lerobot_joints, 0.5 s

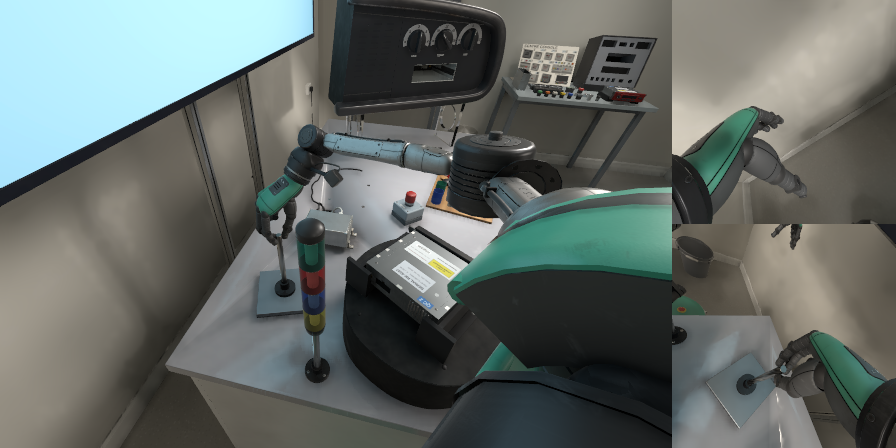R joints 75 56 -82 66 121 -69 -78, 532 -308 959, 0 1 -100, 20 98 1, 8, tips 15 37 124, 23 63 126, 6 57 126, -10 40 66, -22 39 59. L joints 9 29 -12 121 2 -98 52, 450 280 946, -1 0 -100, -82 -57 1, 96, tips 15 12 123, 21 -106 124, 4 -106 125, -13 -107 122, -28 -104 102. Torso joints 343. Base. Head -42 38. Camera 83 -57 1411, 56 -53 -64, -67 -74 3
{"right_j1.pos": 74.6, "right_j2.pos": 55.5, "right_j3.pos": -81.7, "right_j4.pos": 66.3, "right_j5.pos": 120.7, "right_j6.pos": -69.2, "right_j7.pos": -78.3, "right_grip.pos": 8, "right_thumb_x.pos": 15.0, "right_thumb_y.pos": 36.7, "right_thumb_z.pos": 124.5, "right_index_x.pos": 23.4, "right_index_y.pos": 62.7, "right_index_z.pos": 125.8, "right_middle_x.pos": 6.2, "right_middle_y.pos": 56.7, "right_middle_z.pos": 125.7, "right_ring_x.pos": -9.9, "right_ring_y.pos": 40.3, "right_ring_z.pos": 65.9, "right_little_x.pos": -21.7, "right_little_y.pos": 38.9, "right_little_z.pos": 59.3, "left_j1.pos": 9.2, "left_j2.pos": 28.8, "left_j3.pos": -12.2, "left_j4.pos": 121.0, "left_j5.pos": 1.6, "left_j6.pos": -97.6, "left_j7.pos": 51.9, "left_grip.pos": 100, "left_thumb_x.pos": 15.1, "left_thumb_y.pos": 12.0, "left_thumb_z.pos": 123.1, "left_index_x.pos": 21.1, "left_index_y.pos": -105.7, "left_index_z.pos": 124.2, "left_middle_x.pos": 4.0, "left_middle_y.pos": -106.2, "left_middle_z.pos": 125.3, "left_ring_x.pos": -12.5, "left_ring_y.pos": -106.9, "left_ring_z.pos": 121.5, "left_little_x.pos": -28.1, "left_little_y.pos": -104.4, "left_little_z.pos": 102.2, "t1.pos": 343.2, "forward.pos": 0.0, "left.pos": 0.0, "turn_left.pos": 0.0, "pan.pos": -41.9, "tilt.pos": 37.9}

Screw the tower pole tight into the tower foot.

{"right_j1.pos": 74.1, "right_j2.pos": 61.3, "right_j3.pos": -82.8, "right_j4.pos": 76.2, "right_j5.pos": 116.0, "right_j6.pos": -58.0, "right_j7.pos": -61.2, "right_grip.pos": 0, "right_thumb_x.pos": 15.8, "right_thumb_y.pos": 48.0, "right_thumb_z.pos": 120.6, "right_index_x.pos": 22.4, "right_index_y.pos": 55.8, "right_index_z.pos": 123.6, "right_middle_x.pos": 6.2, "right_middle_y.pos": 49.3, "right_middle_z.pos": 122.3, "right_ring_x.pos": -9.9, "right_ring_y.pos": 40.3, "right_ring_z.pos": 62.9, "right_little_x.pos": -20.7, "right_little_y.pos": 38.9, "right_little_z.pos": 56.3, "left_j1.pos": 9.1, "left_j2.pos": 28.8, "left_j3.pos": -12.2, "left_j4.pos": 121.3, "left_j5.pos": 1.5, "left_j6.pos": -97.7, "left_j7.pos": 52.0, "left_grip.pos": 100, "left_thumb_x.pos": 15.1, "left_thumb_y.pos": 12.0, "left_thumb_z.pos": 123.1, "left_index_x.pos": 21.1, "left_index_y.pos": -105.7, "left_index_z.pos": 124.2, "left_middle_x.pos": 4.0, "left_middle_y.pos": -106.2, "left_middle_z.pos": 125.3, "left_ring_x.pos": -12.5, "left_ring_y.pos": -106.9, "left_ring_z.pos": 121.5, "left_little_x.pos": -28.1, "left_little_y.pos": -104.4, "left_little_z.pos": 102.2, "t1.pos": 343.2, "forward.pos": 0.0, "left.pos": 0.0, "turn_left.pos": 0.0, "pan.pos": -41.9, "tilt.pos": 37.9}
